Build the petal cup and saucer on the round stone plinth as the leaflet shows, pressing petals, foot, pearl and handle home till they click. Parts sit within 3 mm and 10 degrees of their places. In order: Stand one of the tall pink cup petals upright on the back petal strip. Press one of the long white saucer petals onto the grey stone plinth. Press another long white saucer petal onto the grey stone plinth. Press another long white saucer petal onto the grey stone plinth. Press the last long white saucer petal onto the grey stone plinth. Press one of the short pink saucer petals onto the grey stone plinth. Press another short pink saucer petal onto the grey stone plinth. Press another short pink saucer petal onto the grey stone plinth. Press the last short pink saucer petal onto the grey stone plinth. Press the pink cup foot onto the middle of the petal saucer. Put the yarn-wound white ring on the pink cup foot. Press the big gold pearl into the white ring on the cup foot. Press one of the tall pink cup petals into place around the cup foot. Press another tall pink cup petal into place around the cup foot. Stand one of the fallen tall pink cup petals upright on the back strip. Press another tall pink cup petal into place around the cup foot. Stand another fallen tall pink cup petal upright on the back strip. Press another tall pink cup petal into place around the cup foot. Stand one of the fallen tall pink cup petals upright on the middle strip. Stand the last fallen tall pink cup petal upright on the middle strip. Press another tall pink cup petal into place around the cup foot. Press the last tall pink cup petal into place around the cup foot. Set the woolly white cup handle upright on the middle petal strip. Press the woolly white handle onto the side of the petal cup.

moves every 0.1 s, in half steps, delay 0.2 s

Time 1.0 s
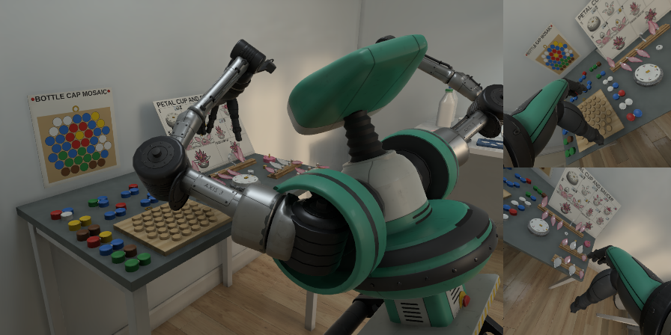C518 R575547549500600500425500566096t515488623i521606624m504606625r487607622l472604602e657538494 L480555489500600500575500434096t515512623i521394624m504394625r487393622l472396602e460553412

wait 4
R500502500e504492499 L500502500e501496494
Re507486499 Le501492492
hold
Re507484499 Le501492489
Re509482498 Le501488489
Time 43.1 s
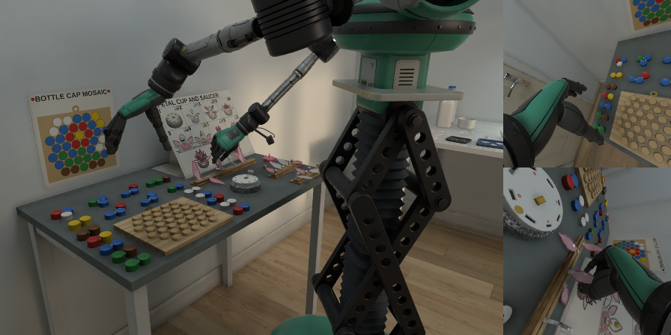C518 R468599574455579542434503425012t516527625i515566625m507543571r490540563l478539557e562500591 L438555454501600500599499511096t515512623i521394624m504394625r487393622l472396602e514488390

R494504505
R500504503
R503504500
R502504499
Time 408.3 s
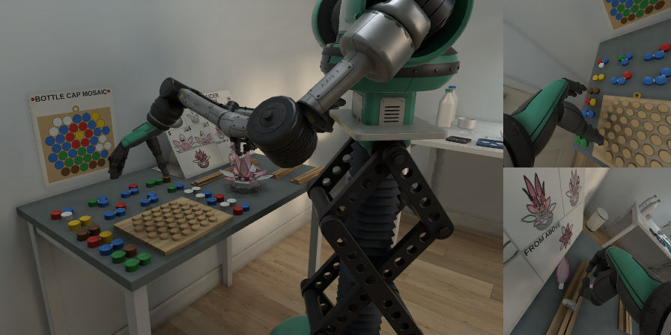C518 R491606606500600500554500584001t518535606i518559608m506543574r490540566l479539559e555552549 L433575467501600500600499500096t515512623i521394624m504394625r487393622l472396602e513533403

R484510518500486500500t499502500
R492508509t500499499i501498499
R495506504t500502498i501495498m500500497r500501498l500501498
Rt500499500i500499500m500500501r500500501l501500500
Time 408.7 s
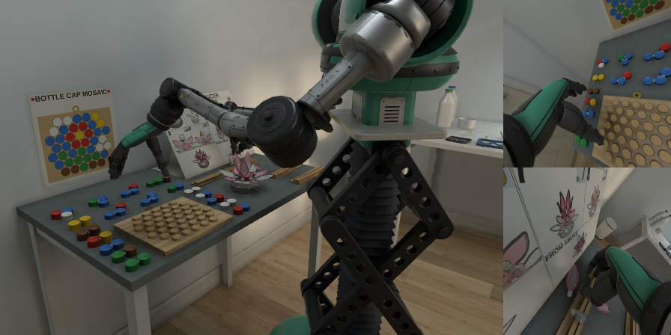C518 R487607610500600500545500589000t517536606i519557608m506543574r490540566l479539559e553551552 L433575467501600500600499500096t515512623i521394624m504394625r487393622l472396602e513533403

Rt500502499i500498499m500500499r500501500
Rt500501501i499502501m500500502r500500502l500500501
hold
hold
R494508499t500504501i501495500
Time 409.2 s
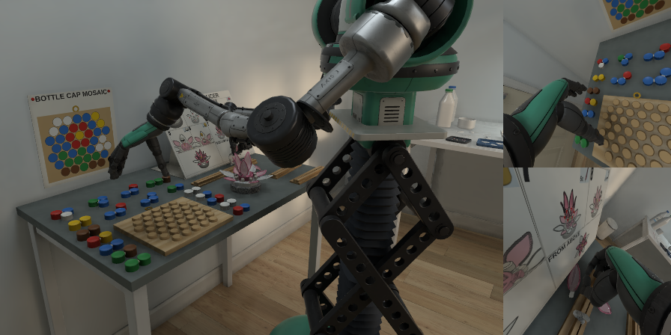C518 R487608610500600500545500589000t518537606i519556608m506543574r490540566l479539559e553551552 L433575467501600500600499500096t515512623i521394624m504394625r487393622l472396602e513533403

R488516502
R488524502t500504500
R491526502t500501499i500499499
R496522501t500503498i500496498m500500499r500500498l500500499
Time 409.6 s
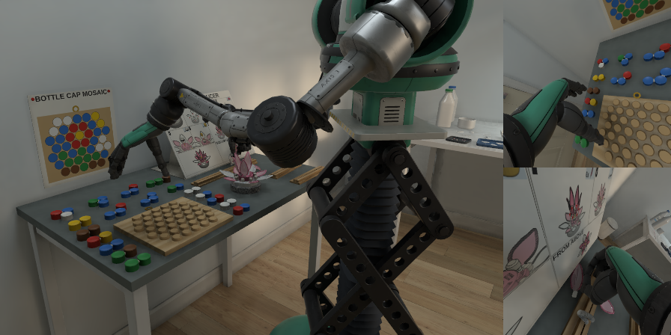C518 R485611611500600500545500589000t518540607i519552608m506543574r490540566l478539559e551551552 L433575467501600500600499500096t515512623i521394624m504394625r487393622l472396602e513533403

R498516501t501506496i501494496m500500497r500500497l501500497
Rt501507496
Ri501494497m500500497r500500497
Rt501506497m500500497r500500497l500500498
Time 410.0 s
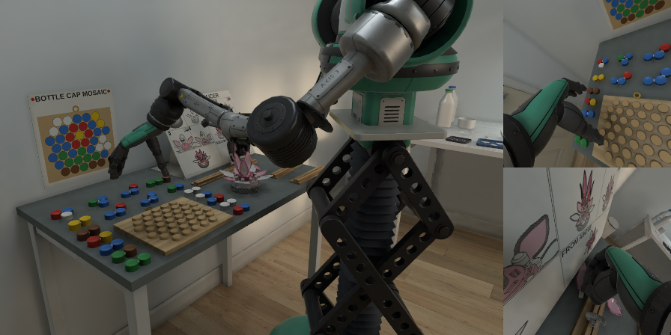C518 R485614611500600500545500589000t518541606i520551607m506543572r491540564l479540557e550550551 L433575467501600500600499500096t515512623i521394624m504394625r487393622l472396602e513533403

Rm500500497l500500498
Rm500500497r500500497l500500498
R500504500m500500497r500500497l500501498
R500508500m500500497l500501498
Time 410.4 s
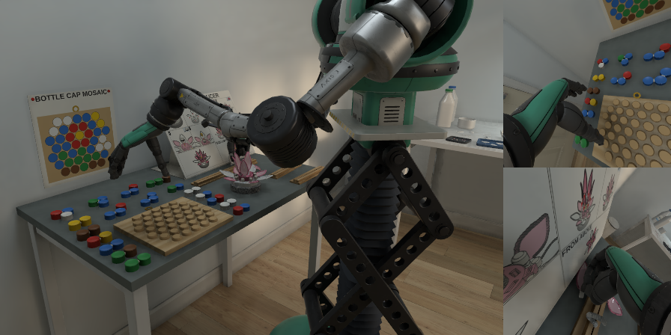C518 R485614611500600500545500589000t517541606i519551608m506543568r491540561l479540555e550550551 L433575467501600500600499500096t515512623i521394624m504394625r487393622l472396602e513533403

R500510500m500500497r499501497l500501498
R500510500m500500497l500501498
R500500500m500501498
Rm500501498r500501499l500501499
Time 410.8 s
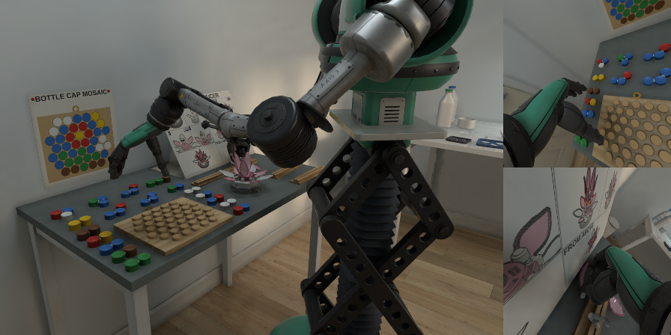C518 R485616611500600500545500589000t517541606i519551607m507543565r490541557l478541552e549550551 L433575467501600500600499500096t515512623i521394624m504394625r487393622l472396602e513533403

R500500500
Rm500501499r500502499
hold
hold
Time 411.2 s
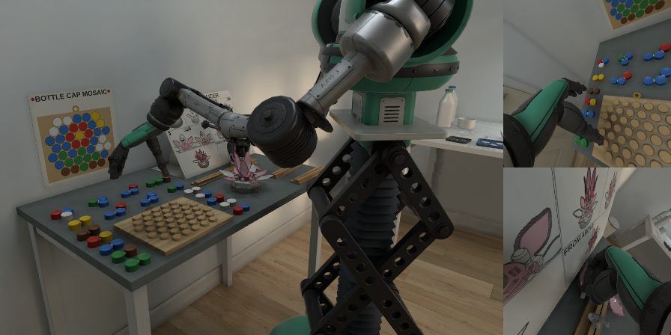C518 R485616611500600500545500589000t517541606i519551607m507545563r490542557l478542551e549550551 L433575467501600500600499500096t515512623i521394624m504394625r487393622l472396602e513533403

hold
hold
R500502500t501505497i501496497
Rt500503499i500498499m500500501
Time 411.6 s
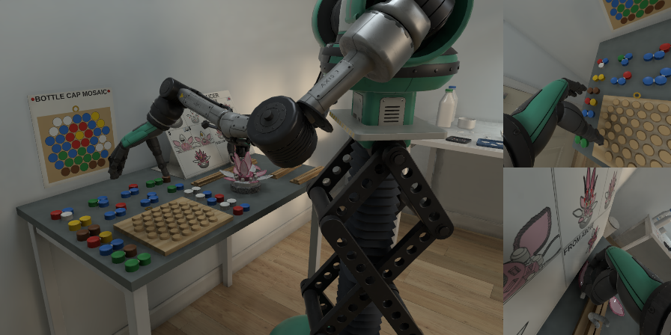C518 R485616611500600500545500589000t517541606i519551607m507545562r490543556l478542551e549550551 L433575467501600500600499500096t515512623i521394624m504394625r487393622l472396602e513533403

Rm500499502r500500501l501499501
Rt501504498i501497498r500499502
Rt501505498i501496498
R504502502t501505497r499500500
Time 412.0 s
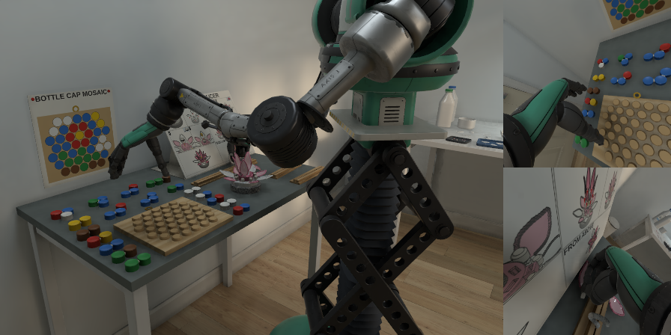C518 R485616611500600500545500589000t517541606i519551608m507544564r490542557l479541552e549550551 L433575467501600500600499500096t515512623i521394624m504394625r487393622l472396602e513533403

R508502506t501506497i501495497m500501499r500501499l500501499
R512502511i501494497r500501498
R513500515i501495497
R514500517i500495497m500500499
